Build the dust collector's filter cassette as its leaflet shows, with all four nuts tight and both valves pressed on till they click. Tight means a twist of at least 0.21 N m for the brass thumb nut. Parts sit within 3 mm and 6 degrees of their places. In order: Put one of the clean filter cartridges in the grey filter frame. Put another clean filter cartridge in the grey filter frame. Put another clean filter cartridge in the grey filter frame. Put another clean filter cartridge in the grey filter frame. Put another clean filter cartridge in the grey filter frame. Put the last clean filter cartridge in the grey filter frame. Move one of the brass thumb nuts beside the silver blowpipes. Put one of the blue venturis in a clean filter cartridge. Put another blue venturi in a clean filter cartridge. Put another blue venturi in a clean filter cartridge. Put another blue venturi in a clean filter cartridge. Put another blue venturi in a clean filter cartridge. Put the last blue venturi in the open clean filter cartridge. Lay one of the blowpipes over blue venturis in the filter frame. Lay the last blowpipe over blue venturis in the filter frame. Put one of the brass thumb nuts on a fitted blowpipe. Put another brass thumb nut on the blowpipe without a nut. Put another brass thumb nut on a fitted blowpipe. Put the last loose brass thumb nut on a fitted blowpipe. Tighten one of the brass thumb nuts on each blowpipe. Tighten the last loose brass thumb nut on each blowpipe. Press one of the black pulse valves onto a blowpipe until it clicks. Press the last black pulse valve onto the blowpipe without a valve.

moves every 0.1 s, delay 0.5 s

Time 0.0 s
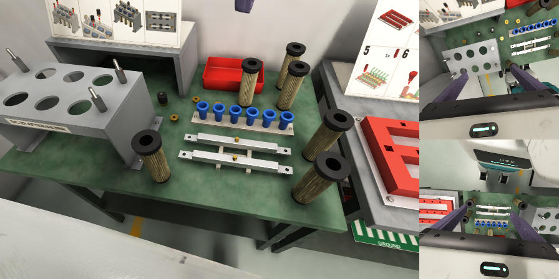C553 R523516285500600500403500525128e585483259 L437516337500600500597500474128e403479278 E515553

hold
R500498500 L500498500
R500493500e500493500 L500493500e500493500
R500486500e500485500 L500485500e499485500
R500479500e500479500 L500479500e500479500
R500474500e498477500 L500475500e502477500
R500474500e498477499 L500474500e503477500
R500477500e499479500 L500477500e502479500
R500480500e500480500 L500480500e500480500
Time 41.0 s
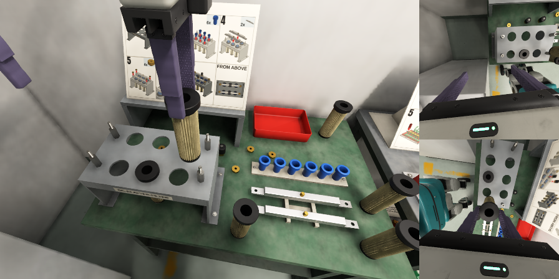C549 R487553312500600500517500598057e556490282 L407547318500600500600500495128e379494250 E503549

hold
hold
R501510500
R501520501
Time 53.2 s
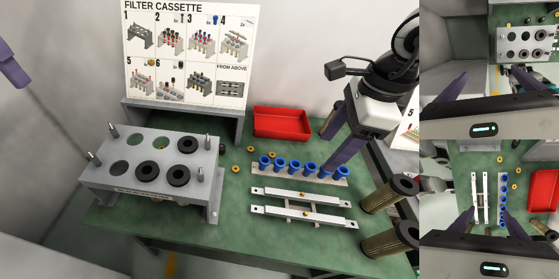C549 R572594316499600501532499595084e621512262 L407547318500600500600500495128e379494250 E503549

R555506489498503494500
R550508490498503494500
R542512491498502494500
R526515495498501496500
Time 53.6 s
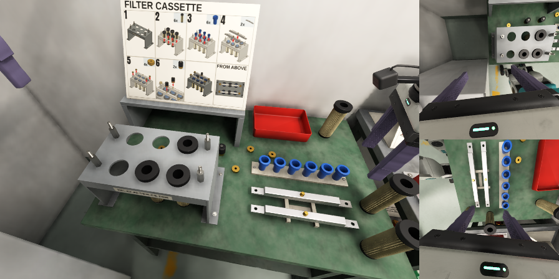C549 R596595311507600497537500593084e630519250 L407546318500600500600500495128e379494250 E503549

R511515498
R502510500
hold
hold
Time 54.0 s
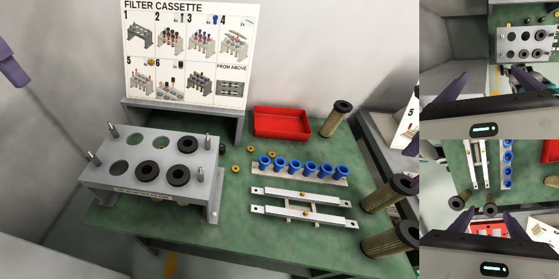C549 R619598307514599494540500591084e634526241 L407546318500600500600500495128e379494250 E503549

hold
R500509502
R500518502501501500500
R501521501
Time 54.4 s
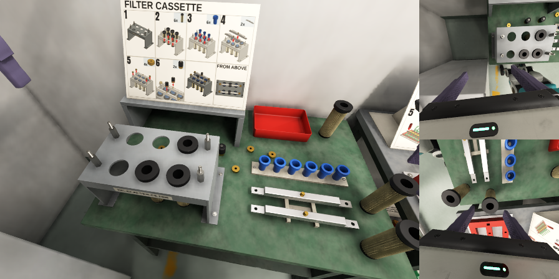C549 R623603306516598492541500591084e635529240 L407547318500600500600500495128e379494250 E503549

R500519500500500500460e500507503
R500514500500500500460e500507503
R500508501500500500460
R500503500501500500460
R500501500501500500460
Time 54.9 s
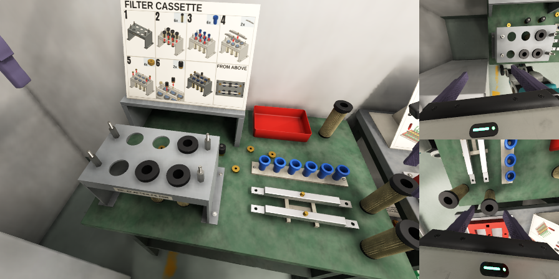C549 R623607306517598493542500591084e635529240 L407547318500600500600500495128e379494250 E503549

R500500500500500500490
R500500500500500500490
R500500500500500500490
hold
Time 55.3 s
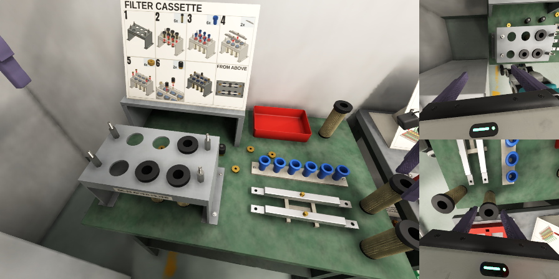C549 R624613306517598492542500591059e635532241 L407547318500600500600500495128e379494250 E503549

hold
hold
hold
R500489500
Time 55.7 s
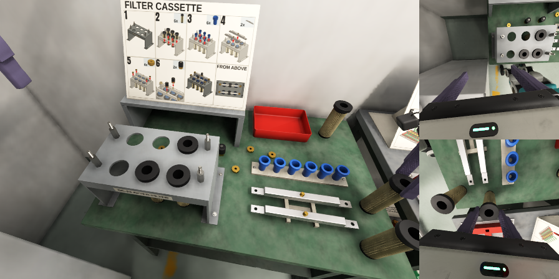C549 R623613306517598493542499591057e635532241 L407547318500600500600500495128e379494250 E503549

R500478500
R500468500
R500463500
R500466500
R500475500
R500486500
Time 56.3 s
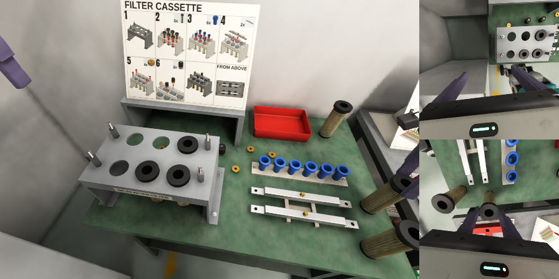C549 R623612306517598493542500591057e635532241 L407547318500600500600500495128e379494249 E503549

hold
hold
hold
B500500503
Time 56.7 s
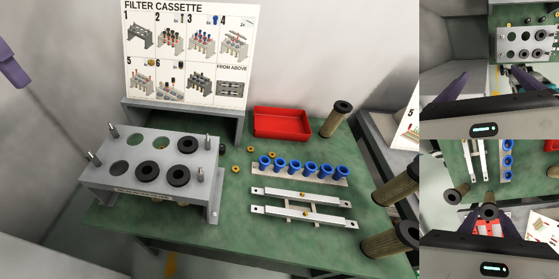C549 R624597306517598493542499591057e635530239 L407547318500600500600500495128e379494250 E503549

B500500512
B500500526
R499499501 L499500499 B500500539
R498499501 B500500550
R498499501500499500500 B500500559
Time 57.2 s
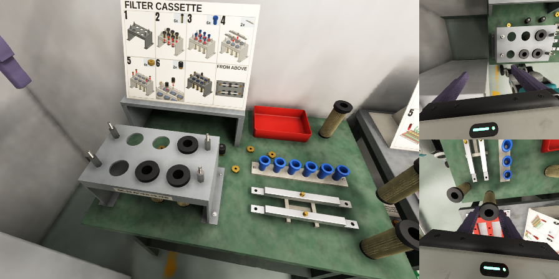C549 R624594306517598493542499591057e635529239 L407547318500600500600500495128e379494250 E503549

L499500500 B500500567
B500500572
L499500499 B500500574
R500500500 B500500574
